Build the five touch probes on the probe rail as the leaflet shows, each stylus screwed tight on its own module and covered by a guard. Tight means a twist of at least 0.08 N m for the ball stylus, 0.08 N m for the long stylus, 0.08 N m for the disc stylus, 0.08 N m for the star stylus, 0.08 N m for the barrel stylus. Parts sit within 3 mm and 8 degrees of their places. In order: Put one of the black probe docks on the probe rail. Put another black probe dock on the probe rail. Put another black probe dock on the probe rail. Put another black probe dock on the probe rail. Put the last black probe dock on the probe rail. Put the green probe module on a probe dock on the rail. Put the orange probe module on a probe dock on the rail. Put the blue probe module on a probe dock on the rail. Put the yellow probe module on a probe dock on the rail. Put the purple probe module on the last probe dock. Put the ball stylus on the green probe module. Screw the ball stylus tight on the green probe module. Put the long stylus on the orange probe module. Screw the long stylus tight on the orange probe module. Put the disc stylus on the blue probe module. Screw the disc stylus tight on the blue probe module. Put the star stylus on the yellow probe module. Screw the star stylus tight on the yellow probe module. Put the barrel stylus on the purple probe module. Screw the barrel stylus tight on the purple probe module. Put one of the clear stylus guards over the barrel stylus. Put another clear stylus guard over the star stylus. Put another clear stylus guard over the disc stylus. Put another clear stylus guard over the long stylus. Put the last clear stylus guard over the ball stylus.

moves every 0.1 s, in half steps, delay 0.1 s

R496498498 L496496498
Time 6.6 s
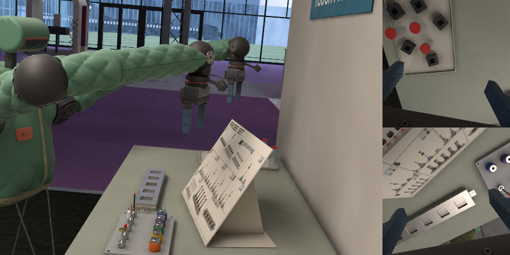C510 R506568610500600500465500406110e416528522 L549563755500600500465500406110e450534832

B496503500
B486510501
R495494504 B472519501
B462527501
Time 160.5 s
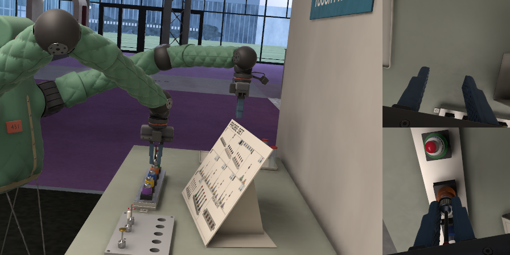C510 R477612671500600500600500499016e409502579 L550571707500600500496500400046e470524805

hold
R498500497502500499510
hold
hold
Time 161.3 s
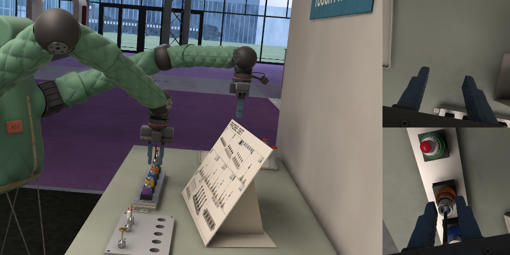C510 R477612671500600500600500502026e409502579 L550571707500600500496500400046e470524805

R497498500500392500500
R499498498500388500500e521558475
R497498500500386497500
R497498500500388497500
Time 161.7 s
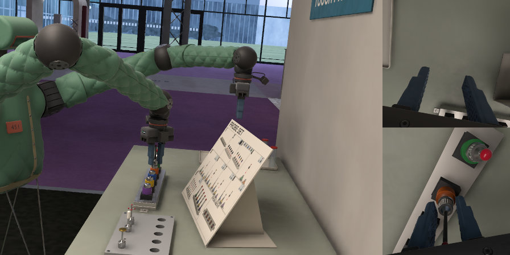C510 R477612671499600500570500571026e411511573 L550571706500600500496500400046e470524805

R496496498500388500500
R497498500500388500500e519554482
R497498500500388500500
R497498500500388500500
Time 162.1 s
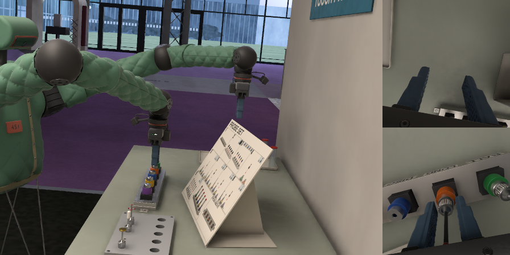C510 R477612671500600500497500600026e413521568 L550571706500600500496500400046e469524805

R497498500500386500500e514552486
R499496498502388499500
R499496498502386499500e512542493
R497498500500388500500
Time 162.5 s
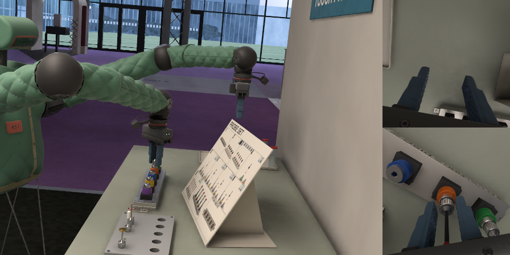C510 R477612671500600500425500566026e415529564 L550571706500600500496500400046e470524805

R497498500500388500500
R497498500500386500500e513544494
R496498498500386500500
R497496500500386500500
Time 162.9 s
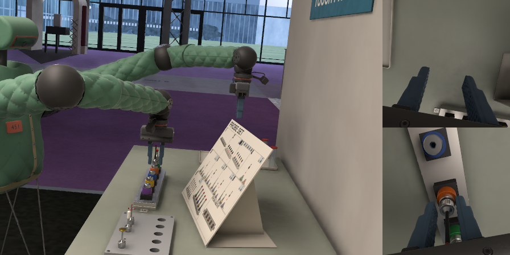C510 R477612671500600500400500491026e416536562 L550571706500600500496500400046e469524805

R497498500500388500500e510538497
R499498498502386499500
R496498498502388499500
R496496498500394500500e509534498
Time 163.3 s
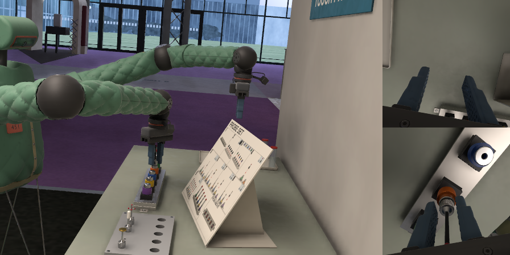C510 R477612671500600501438500421026e417542561 L550571707500600500496500400046e469524805

R497498500500432500500
R498496501500472500500
hold
R499496498500500500474
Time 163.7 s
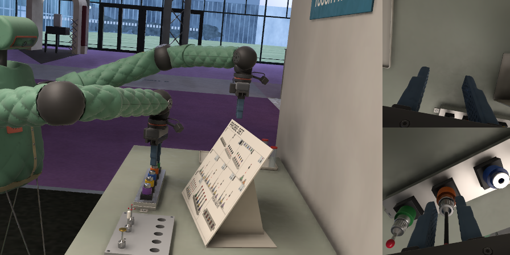C510 R477612671500600500474500403026e418546560 L550571706500600500496500400046e469524805

hold
hold
hold
R497498500499508498500
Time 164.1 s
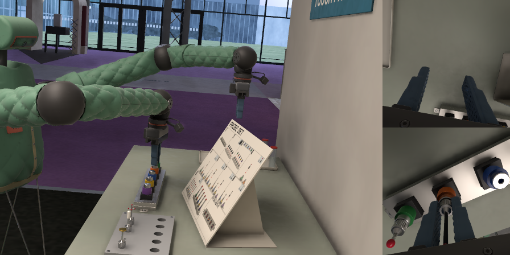C510 R477612671500600501474500403016e418546560 L550571706500600500496500400046e469524805

R497498500499548498500
R497498500500588500500e503484510
R497498500500612500500
R497498500500616500500
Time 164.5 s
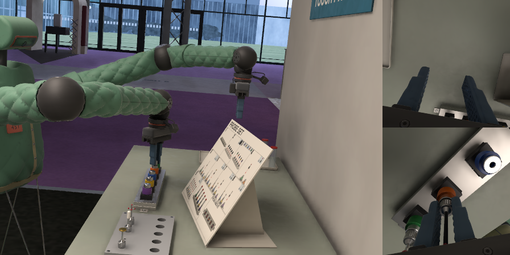C510 R477612671500600500437500422016e418543561 L550571706500600500496500400046e469524805

R496498498500616500500e499484506
R497498500500618500500
R497498500500618500500e502480512
R497498500500618500500
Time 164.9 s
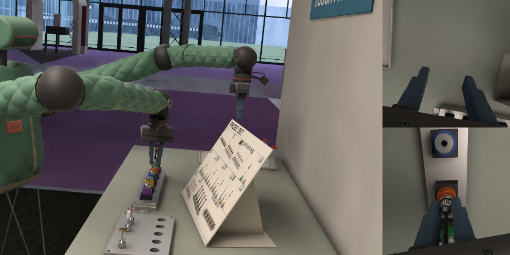C510 R477612671500600500400500494016e417537562 L550571706500600500496500400046e470524805

R497498500502618499500e499476511
R497498500500616500500
R497498500500616500500e501472517
R497498500500614500500
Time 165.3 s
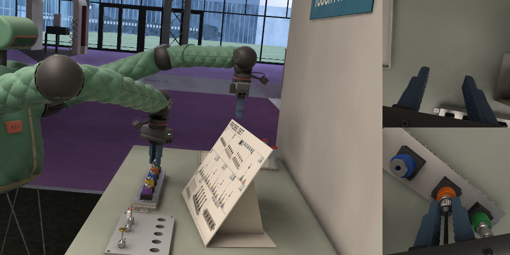C510 R477612671500600500429500571016e415530564 L550571706500600500496500400046e470524805

R499498498502616499500
R499498498500618500500e498468520
R499498498500618500500
R498498501500618500500
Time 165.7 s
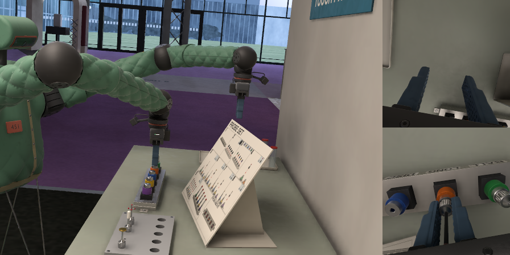C510 R477612671499600500506500600016e414522567 L550571706500600500496500400046e470524805

R497498500500616500500
R499498498500618500500e498462530
R499498498499616498500
R499498498499618498500
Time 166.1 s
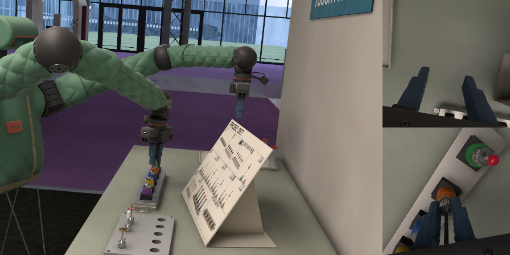C510 R477612671499600500577500563016e412513572 L550571706500600500496500400046e470524805

R497498500500618500500
R499498498500610500500
R499498498500570500500
hold
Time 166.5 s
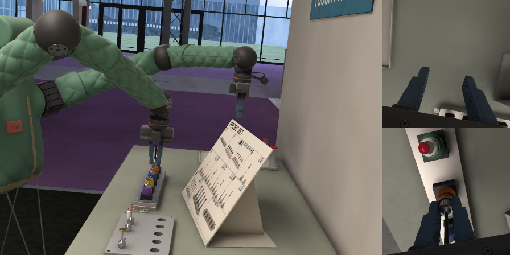C510 R477612671499600500599501489016e409503579 L550571706500600500496500400046e470524805

hold
R499498498502500499500
hold
R497498500499500498510
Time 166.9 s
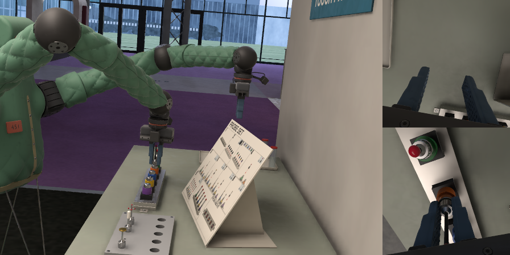C510 R477612671499600501599501484016e409501579 L550571706500600500496500400046e470524804

R497498500499500498500
hold
hold
R496496498500492500500
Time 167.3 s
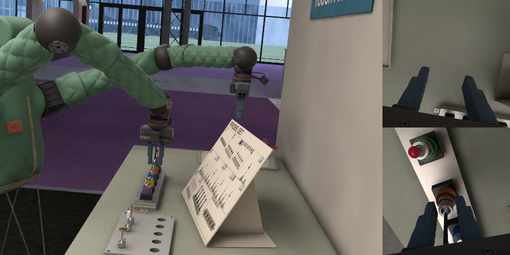C510 R477613671500600500599500484026e409501580 L550571707500600500496500400046e470524805

R497496500500454500500e516530488
R497498500502412499500
R499498498502388499500
R498500497500382500500
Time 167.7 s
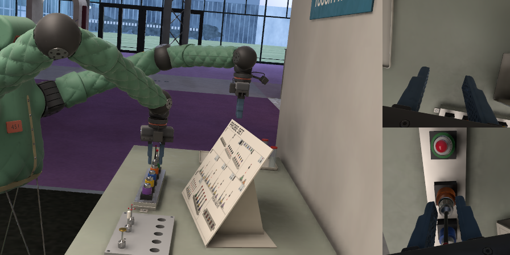C510 R477612671500600500597500525026e410505577 L550571707500600500496500400046e470524805

R499498498500382500500e521560475
R497498500500382500500
R497496500500382500500
R497496500502384499500
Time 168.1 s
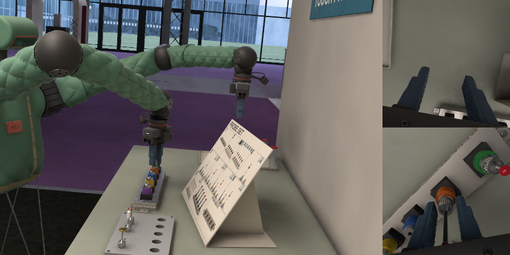C510 R477612671499600500545500589026e412516570 L550571707500600500496500400046e470524805

R497498500502384499500e516552485
R497498500502382499500
R497498500499382498500
R497498500499384498500e515548490
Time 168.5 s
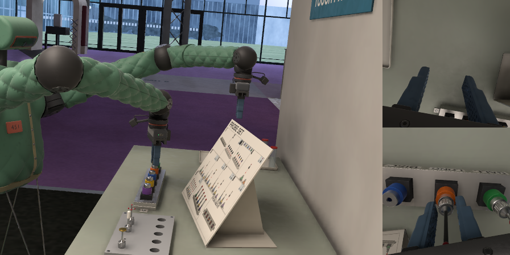C510 R477612671500600500465500594026e414525566 L550571706500600500496500400046e470524805

R496498498500382500500
R497496500501386502500e513544490
R499498498500384500500
R497496500502382499500
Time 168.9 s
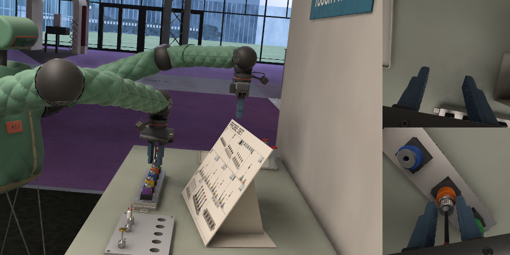C510 R477612671499600500407499536026e416533563 L550571706500600500496500400046e469524805

R496498498502384499500e511544494
R499498498500386500500
R499496498500382500500e510532500
R497498500500382500500
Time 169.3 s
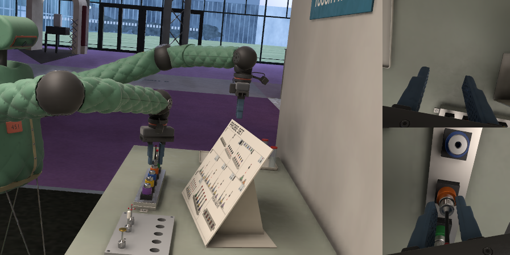C510 R477612671500600500411500455026e417539561 L550571706500600500496500400046e470524805

R497496500500384500500
R497498500500390500500
R499498498500430500500e507524499
R496498498500472500500
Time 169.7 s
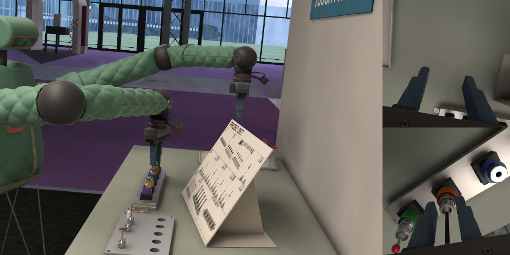C510 R477612671500600500469500405026e418545560 L550571706500600500496500400046e469524805

R497496500
R497498500500500500474
hold
hold
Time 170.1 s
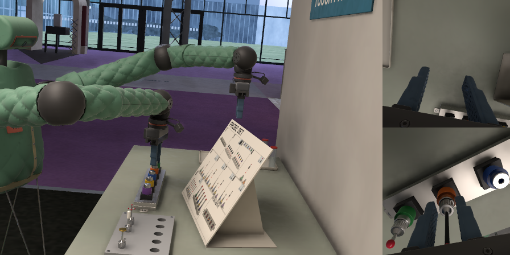C510 R477612671499600500474500403026e418546560 L550571707500600500496500400046e469524805

hold
R497496500502508499500
R497496500500548500500
R497496500500590500500e502484509
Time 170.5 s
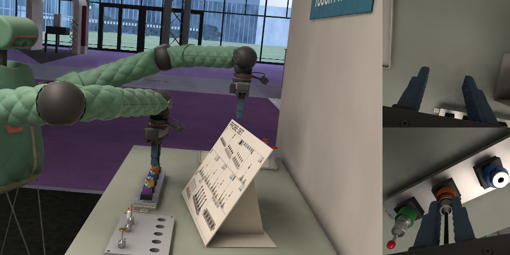C510 R477612671500600501469500405016e418546560 L550571706500600500496500400046e470524805

R497496500499612498500
R497496500499614498500
R497496500500616500500
R499498498502618499500e500480510
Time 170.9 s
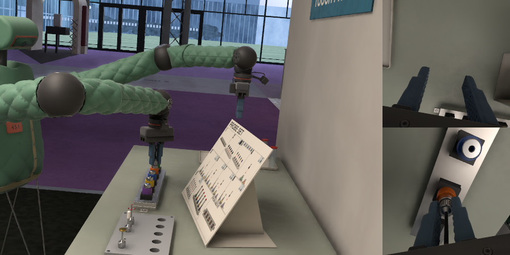C510 R477612671500600499411500455016e417541561 L550571707500600500496500400046e469524805

R499498498502618499500
R497496500500616500500
R497498500500618500500e501476514
R497498500500616500500
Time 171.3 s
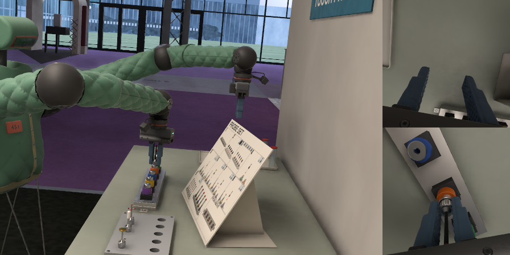C510 R477612671499600500407499536016e416535563 L550571706500600500496500400046e469524805

R497496500500616500500
R497496500500618500500e501472517
R499498498500618500500
R497498500499616498500
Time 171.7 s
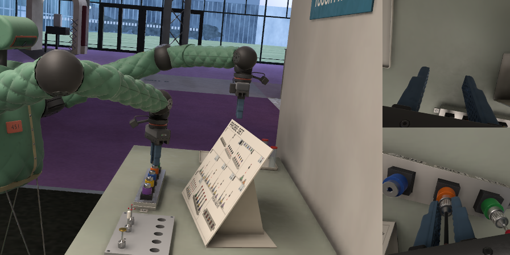C510 R477612671499600500465500594016e415527565 L550571706500600500496500400046e470524805

R499498498499616498500e499470521
R499498498500616500500
R499498498502616499500e497466525
R499498498499616498500
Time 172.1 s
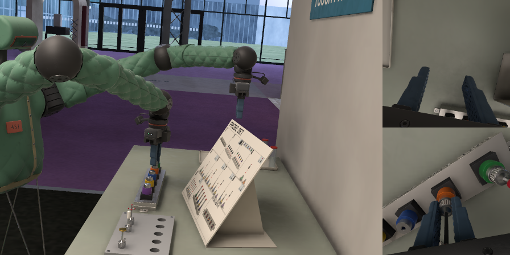C510 R477612671499600500546500589016e413519569 L550571707500600500496500400046e470524805

R499498498500616500500
R499498498500616500500
R499498498500616500500e497458538
R499498498499610498500
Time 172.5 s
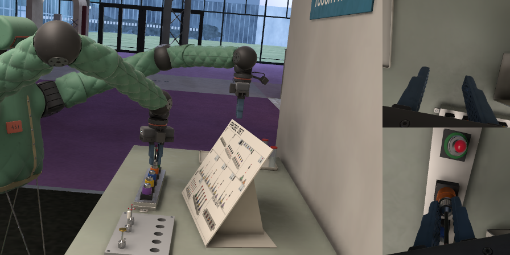C510 R477613671499600501597500525016e411509574 L550571706500600500496500400046e470524805

R499498498499568498500
R499496498499528498500
hold
hold
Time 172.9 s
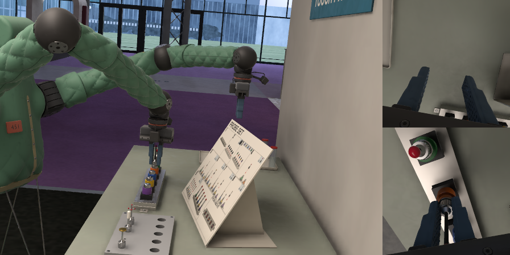C510 R477612671500600500599500484016e409501580 L550571707500600500496500400046e470524804

hold
hold
R497498500500500500510
hold
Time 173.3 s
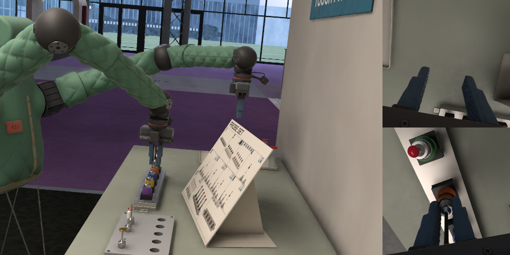C510 R477612671500600500599500484016e409501580 L550571706500600500496500400046e470524805

hold
hold
R497496500502492499500
R497496500502452499500
R496496498500410500500
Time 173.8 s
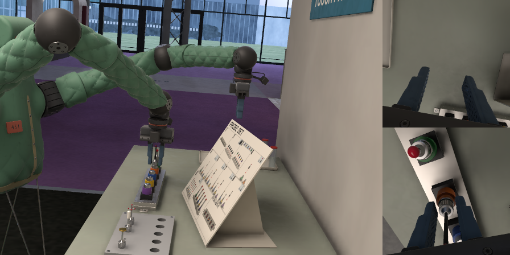C510 R477613671500600500599500486026e409502579 L550571706500600500496500400046e470524805

R498498497499388498500
R499498498500386500500
R497498500500382500500e521560475
R497498500502386499500
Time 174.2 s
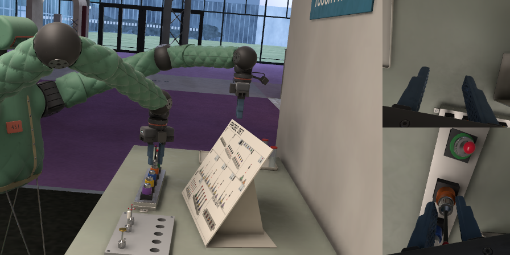C510 R477612671500600500584500555026e411512572 L550571706500600500496500400046e470524805

R497498500502384499500
R497498500500384500500e518554483
R497498500499384498500
R497496500500382500500
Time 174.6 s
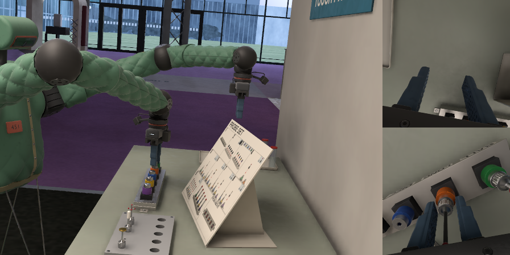C510 R477612671500600500516500599026e414521568 L550571706500600500496500400046e469524805

R497498500500384500500e516550488
R497498500502382499500
R497496500502384499500
R496498498500382500500e513544494
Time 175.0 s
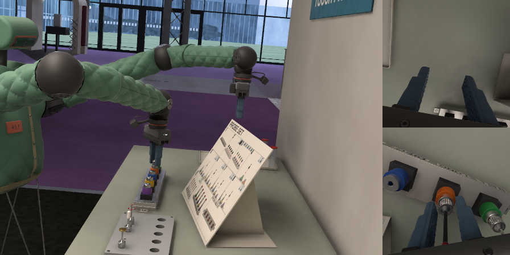C510 R477612671500600500437500578026e415529564 L550571706500600500496500400046e470524805

R499498498500384500500
R497498500500384500500
R497496500500382500500e512542496
R497496500500384500500
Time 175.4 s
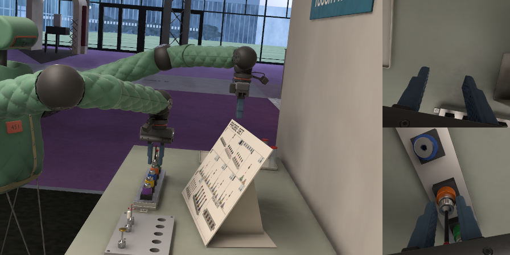C510 R477612671500600500400500505026e417537562 L550571707500600500496500400046e469524805

R499496498502384499500e509538495
R498500497502384499500
R498498497500384500500e509534498
R497498500500394500500
